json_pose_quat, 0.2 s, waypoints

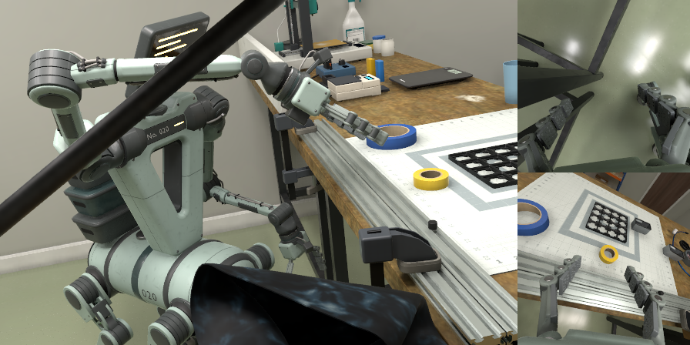R 717 -39 1007, 61 48 -63, 72 -67 18, 84. L 328 269 394, 26 11 -96, -12 -98 -14, 116. Camera 1136 -861 1310, -60 71 -36, 79 60 -14
{"right": {"position": [0.717, -0.039, 1.007], "rotation": [0.094, -0.812, -0.394, -0.420], "gripper": 0.084}, "left": {"position": [0.328, 0.269, 0.394], "rotation": [0.063, -0.988, 0.066, -0.125], "gripper": 0.116}}

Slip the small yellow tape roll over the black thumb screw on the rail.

{"right": {"position": [0.732, -0.032, 0.997], "rotation": [0.098, -0.837, -0.320, -0.434]}}
